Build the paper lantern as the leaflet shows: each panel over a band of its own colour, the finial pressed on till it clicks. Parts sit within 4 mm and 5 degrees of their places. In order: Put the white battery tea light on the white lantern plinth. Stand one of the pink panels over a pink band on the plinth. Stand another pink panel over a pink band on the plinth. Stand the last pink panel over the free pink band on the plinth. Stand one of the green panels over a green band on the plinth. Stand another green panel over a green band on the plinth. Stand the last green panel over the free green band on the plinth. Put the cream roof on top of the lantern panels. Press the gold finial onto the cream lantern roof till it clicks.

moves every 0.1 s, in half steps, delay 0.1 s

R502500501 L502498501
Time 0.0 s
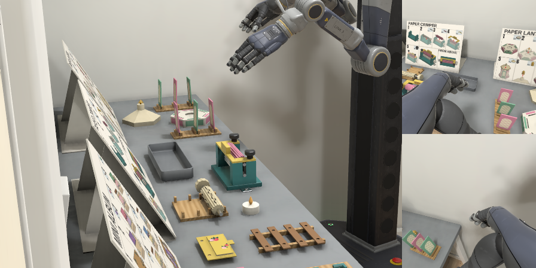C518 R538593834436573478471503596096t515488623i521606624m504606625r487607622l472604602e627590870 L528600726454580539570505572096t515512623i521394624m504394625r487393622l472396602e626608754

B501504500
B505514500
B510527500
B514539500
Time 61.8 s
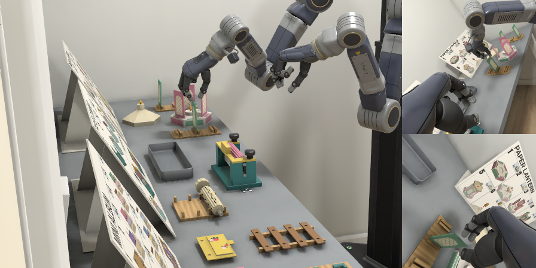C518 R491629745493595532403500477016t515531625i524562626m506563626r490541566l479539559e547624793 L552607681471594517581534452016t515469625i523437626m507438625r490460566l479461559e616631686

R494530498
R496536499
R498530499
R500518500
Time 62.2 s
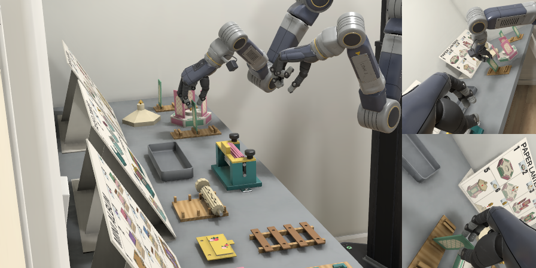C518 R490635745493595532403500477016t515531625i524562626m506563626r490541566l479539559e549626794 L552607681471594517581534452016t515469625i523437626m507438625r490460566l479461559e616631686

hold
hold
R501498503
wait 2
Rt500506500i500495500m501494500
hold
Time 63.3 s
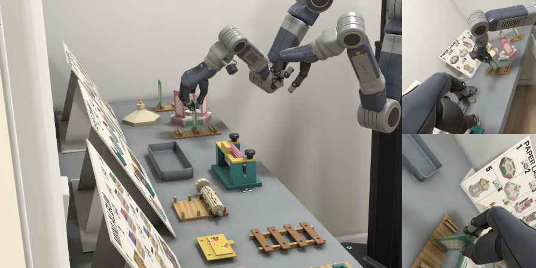C518 R490637745493595532403500477002t515538625i524556626m506555625r490541566l479539559e550627794 L552607681471594517581534452016t515469625i523437626m507438625r490460566l479461559e616631686

R502496501t500507497i499497498m499498498r500500499l500500499
R502492501t501509496m499497497r500500497l501500497
R502484501t501509497i499496499
R502476501m500496499r500500497
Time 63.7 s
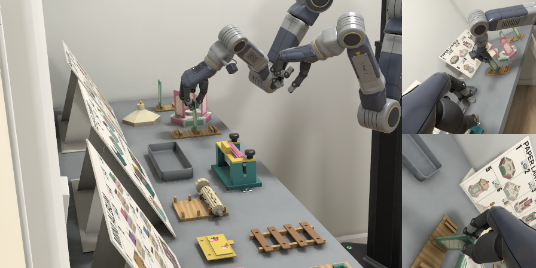C518 R490636745493595532403500477000t515540624i524554625m506554625r490541565l479539558e550626794 L552607681471594517581534452016t515469625i523437626m507438625r490460566l479461559e616631686

R502474501r500500497l500500498
R502476501l500500498
R502480501498498499500m500496498r500500497l500501498
hold
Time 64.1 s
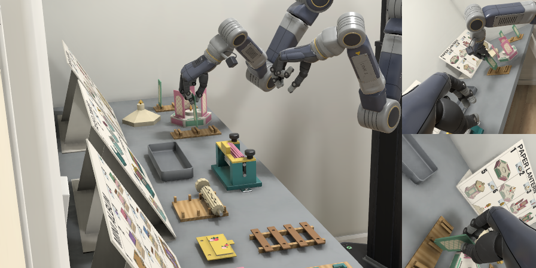C518 R490631745492595532403500477000t515540624i524554626m506554626r490540561l479539555e548625793 L552607681471594517581534452016t515469625i523437626m507438625r490460566l479461559e616631686

R501498503500500500500r500501497l500501498
hold
hold
R502496507499486502500
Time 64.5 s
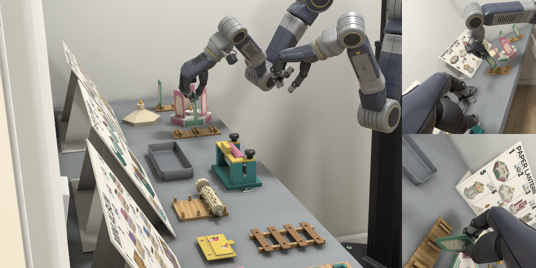C518 R490630745493595531403500476000t515539624i524554626m507553625r490541558l478540553e547624793 L552607681471594517581534452016t515469625i523437626m507438625r490460566l479461559e616631686

R504492512499470502500
R505492517499464502500
R502492518497464501500
R503492516498466499500e510508531
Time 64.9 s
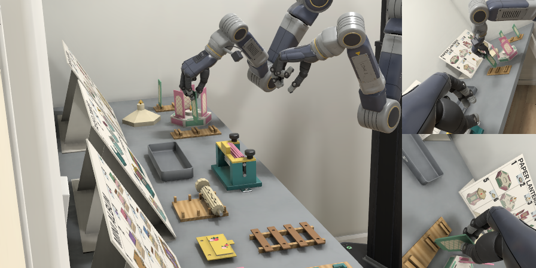C518 R490629747486595529409499459000t515539624i524554626m507553625r490541558l478541553e550627797 L552607681471594517581534452016t515469625i523437626m507438625r490460566l479461559e616631686

R503492516500466500500
R502492518499464502500
R502492518497464501500
R503492516498466499500
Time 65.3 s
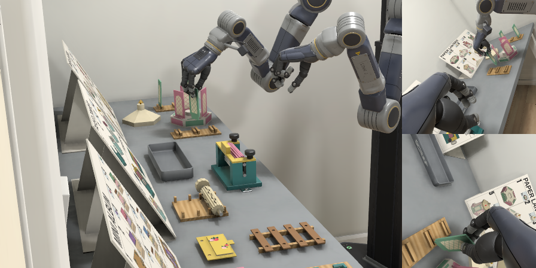C518 R490627750478595523423498436000t515539624i524554626m507553625r490541558l478541553e553628803 L552607681471594517581534452016t515469625i523437626m507438625r490460566l479461559e616631686

R503490516500466500500
R504490518499466502500
R504492518497466501500
R504494518498464499500
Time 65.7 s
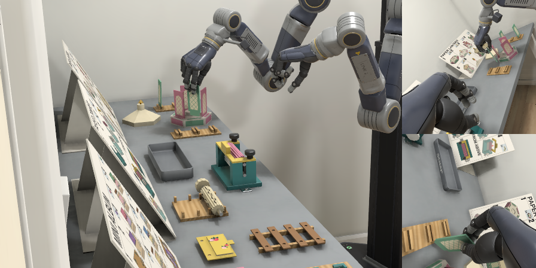C518 R490625754473595516443497418000t515539624i524554626m507553625r490541558l478541553e555629808 L552607681471594517581534452016t515469625i523437626m507438625r490460566l479461559e616631686

R502492518500464500500
R502492518499466502500
R502494518497466501500
R503494516498464499500
